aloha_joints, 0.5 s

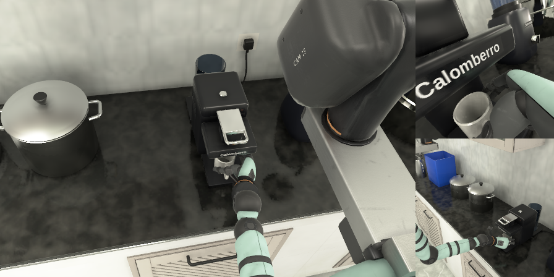R joints 7 9 79 6 -26 66, 624 -71 72, 70 40 -59, 50 -87 1, 88, tips 15 -3 125, 25 101 126, 5 97 125, -11 41 64, -27 38 58. Torso joints 410. Camera 27 184 1026, 58 -17 -80, -20 -98 7
[0.126, 0.158, 1.376, 0.101, -0.448, 1.160, 0.91, 0.015, -0.003, 0.125, 0.025, 0.101, 0.126, 0.005, 0.097, 0.125, -0.011, 0.041, 0.064, -0.027, 0.038, 0.058, 0.410]

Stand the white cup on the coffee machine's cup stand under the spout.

[0.240, -0.001, 1.647, -0.020, -0.559, 1.157, 0.89, 0.015, -0.003, 0.125, 0.025, 0.098, 0.126, 0.005, 0.097, 0.125, -0.011, 0.040, 0.066, -0.027, 0.038, 0.059, 0.410]
